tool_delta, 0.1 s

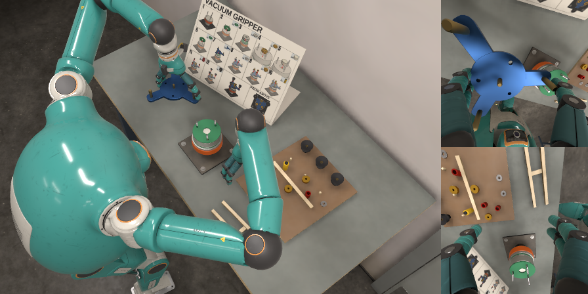R 70 1105 584, 1 100 0, -86 0 -50, 112, tips 0 -65 145, 12 64 147, -12 64 146. L -137 1100 870, 13 99 -8, 84 -15 -52, 126, tips 0 72 146, 12 -75 146, -12 -75 146. Base. Camera 1284, 0 86 51, 100 0 0

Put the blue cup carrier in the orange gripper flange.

R500500502500500500501t500500500i500500500m500500500 L491529506500500497489t500482505i500522506m500520506 B500500500
